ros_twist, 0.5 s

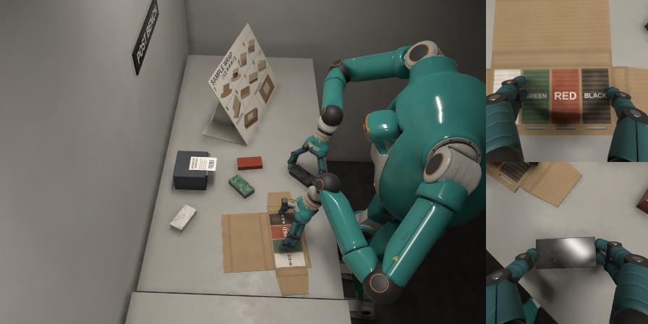R 360 8 22, 28 37 -89, 80 -60 0, 86, tips 0 -53 145, 12 49 147, -12 50 146. L 404 249 18, 45 12 -89, 18 -98 -4, 124, tips 0 71 145, 12 -70 147, -12 -70 146. Base. Camera 421 989 1141, 11 -66 -74, -99 -17 1

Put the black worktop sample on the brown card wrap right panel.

right_twist: {linear: {x: 0.000, y: 0.000, z: 0.000}, angular: {x: 0.00, y: 0.00, z: 0.00}}
right_gripper: {position: 0.071}
right_thumb: {thumb_x: 0.000, thumb_y: 0.000, thumb_z: 0.000}
right_index: {index_x: 0.000, index_y: 0.000, index_z: 0.000}
right_middle: {middle_x: 0.000, middle_y: 0.004, middle_z: 0.000}
left_twist: {linear: {x: 0.013, y: -0.039, z: 0.000}, angular: {x: 0.00, y: -0.01, z: 0.34}}
left_gripper: {position: 0.124}
left_thumb: {thumb_x: 0.000, thumb_y: 0.000, thumb_z: 0.000}
left_index: {index_x: 0.000, index_y: 0.000, index_z: 0.000}
left_middle: {middle_x: 0.000, middle_y: 0.000, middle_z: 0.000}
cmd_vel: {linear: {x: 0.000, y: 0.000}, angular: {z: 0.000}}
